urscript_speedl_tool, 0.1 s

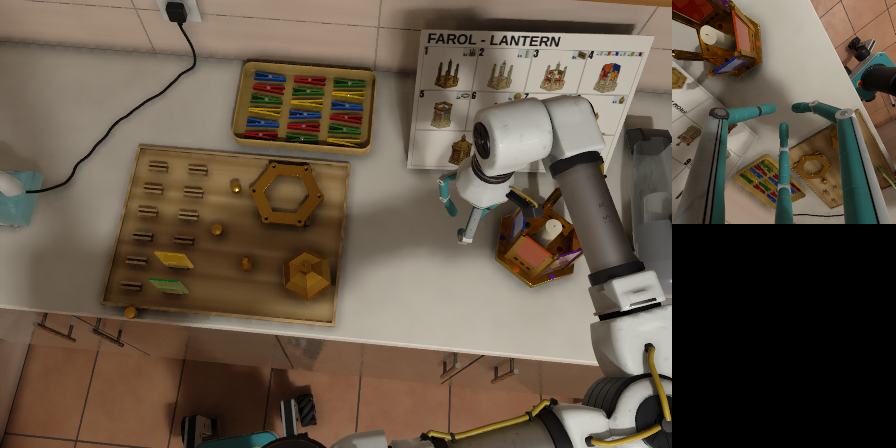R 213 934 369, 1 100 1, -95 1 -30, 28, tips 0 -20 200, 18 10 200, -18 10 199. Base. Camera 2041, 0 93 36, 100 0 0

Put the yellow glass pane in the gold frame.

speedl(in_tool([-0.079, 0.220, 0.012, 0.02, 0.04, -0.47]), a=5)
rq_move(214)
set_thumb([0.000, 0.000, 0.000])
set_index([0.000, 0.000, 0.000])
set_middle([0.000, 0.000, 0.000])
set_base([0.000, 0.000, 0.00])
